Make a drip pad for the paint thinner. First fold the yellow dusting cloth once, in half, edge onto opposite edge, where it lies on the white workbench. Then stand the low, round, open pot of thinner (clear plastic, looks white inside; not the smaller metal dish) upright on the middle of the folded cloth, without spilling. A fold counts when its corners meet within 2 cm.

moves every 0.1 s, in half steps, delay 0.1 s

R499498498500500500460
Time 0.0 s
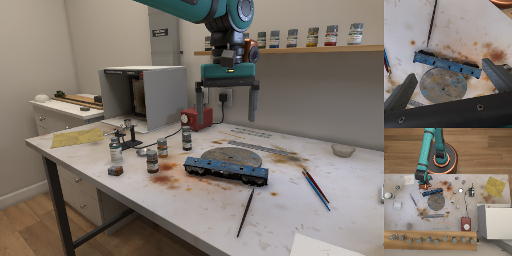C517 R519537385500600500401500489110

R486498511500498500460
R467500529500496500460
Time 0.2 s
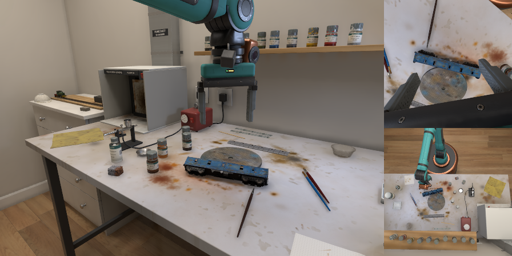C517 R519537385500600500401500489089

R441500551500494500466
R422502569500494500500
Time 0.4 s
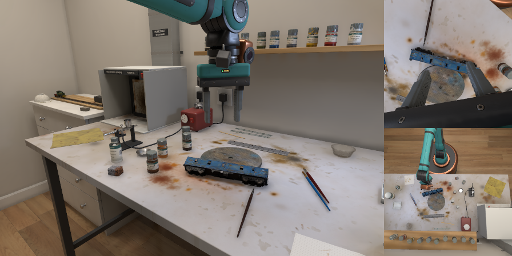C517 R516538388500600500401500488050

R409502582500492500500
R404502585501492502500
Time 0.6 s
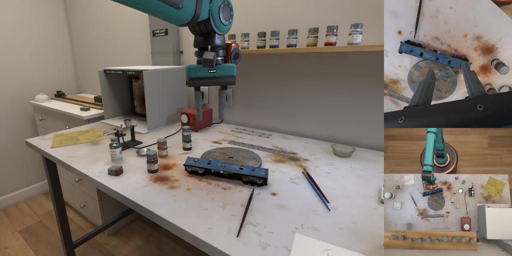C517 R508538395500600499401500486044

R406502587501492502500
R406504587503492500500
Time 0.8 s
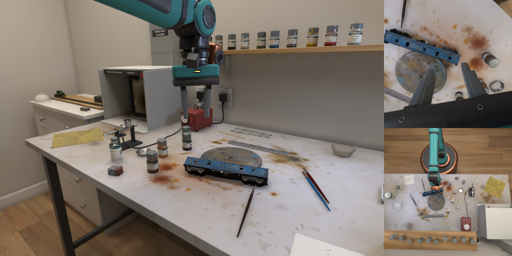C517 R500538403500600499401500483044

R404504588503490500500
R403502587501490502500
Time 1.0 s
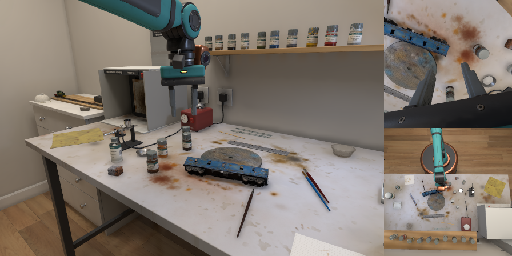C517 R491539411501600499402501481044

R403502587501490502500
R406504587501492502500
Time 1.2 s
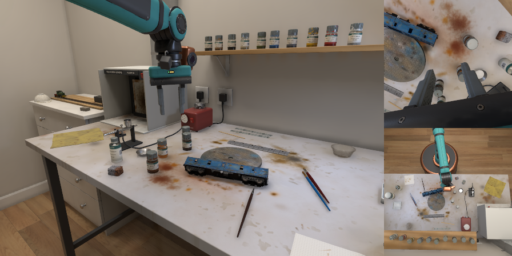C517 R482539419501600499403500477044

R406504587501492502500
R404502588501492502500
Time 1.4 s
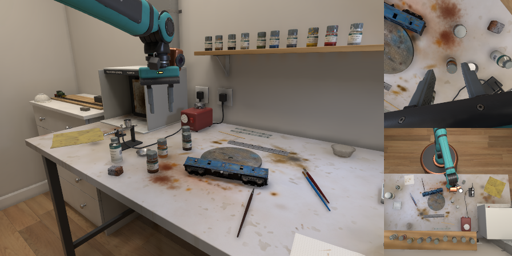C517 R474540428501600499403500475044

R404504588501490502500
R404502588503490500500
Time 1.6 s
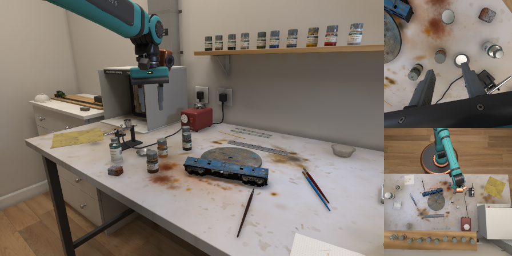C517 R465541436500600499404500472044

R406504587501492502500
R404502588501492502500
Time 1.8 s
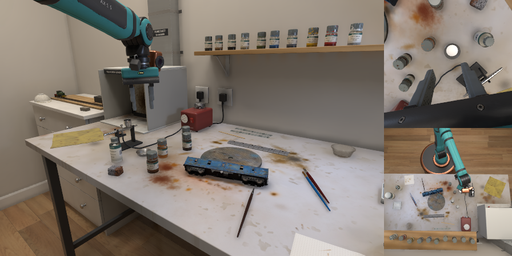C517 R456541444501600500405500469044

R404504588501492502500
R404502588501490502500
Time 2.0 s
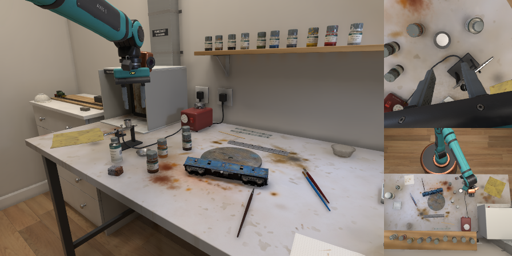C517 R448542452500600499406500467044

R406502587501490502500
R406504587501492502500
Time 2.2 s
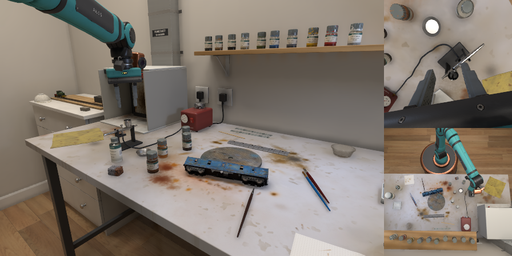C517 R439542460500600499407500464044

R406510587501490502500
R407516586501490502500
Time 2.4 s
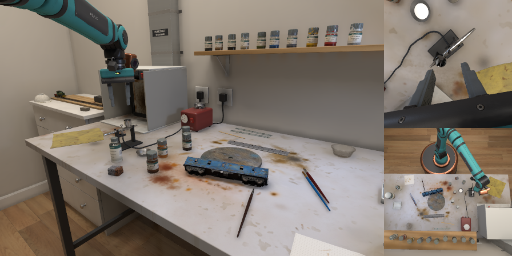C517 R431543469500600500408500461044

R410530583500490500500
R412542579
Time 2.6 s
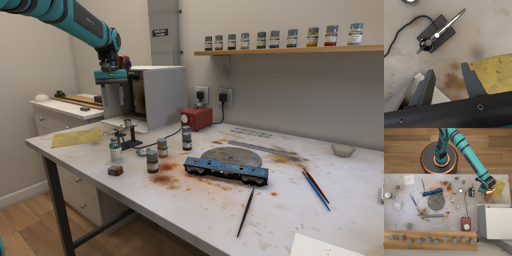C517 R422545477500600500409500458044

R419556574
R425568569
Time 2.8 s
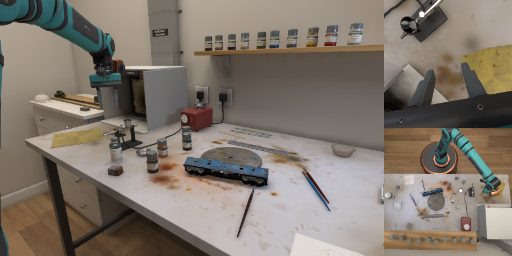C517 R414549484501600499410500456044

R439568555
R454558542
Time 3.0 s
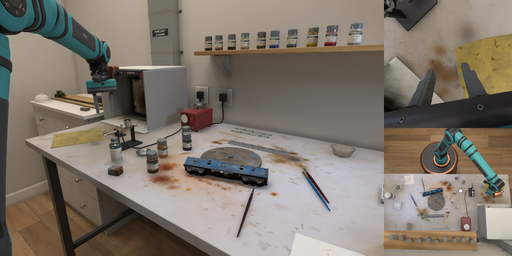C517 R407556491501600499410500456044

R473534524
R486516511
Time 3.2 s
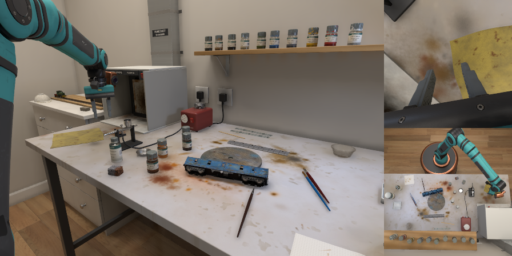C517 R404560494501600499410500456044

hold
hold
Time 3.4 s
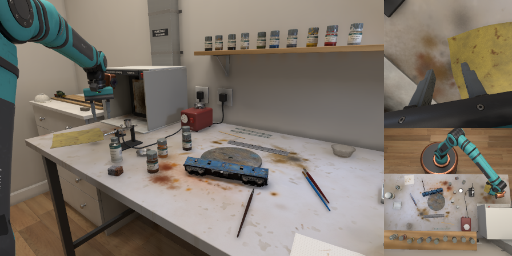C517 R402562495500600499410500456044

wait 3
R502494496
hold
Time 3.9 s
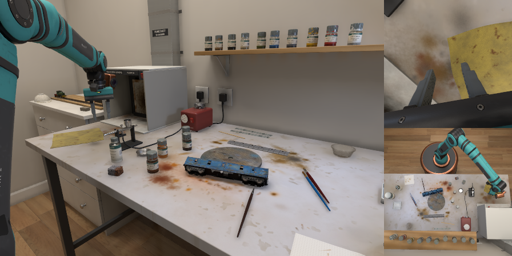C517 R402562495500600499410500456044

hold
hold
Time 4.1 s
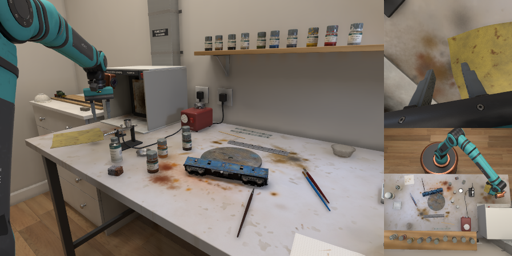C517 R402562495500600500410500456044

hold
R493506508
R483522521
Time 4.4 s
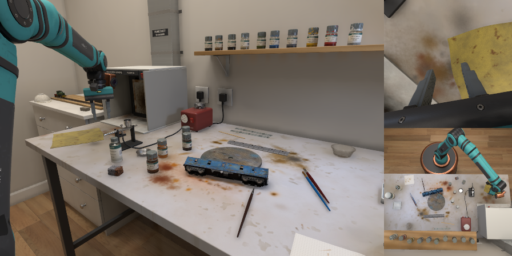C517 R402562495500600500410500456044

R474538535
R469550542501500502500
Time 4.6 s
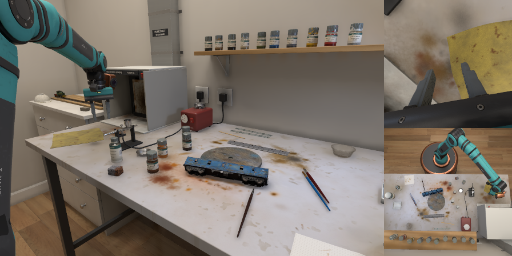C517 R401563497500600500410500456044

R469554542
R470558539
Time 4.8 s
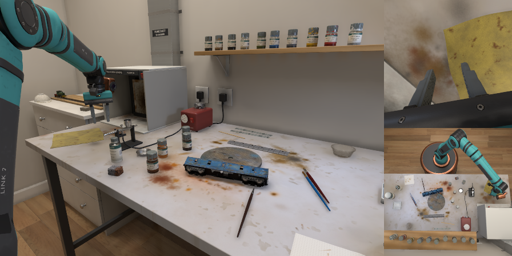C517 R399568501500600500410500456044

R477558529
R485556517502500499500
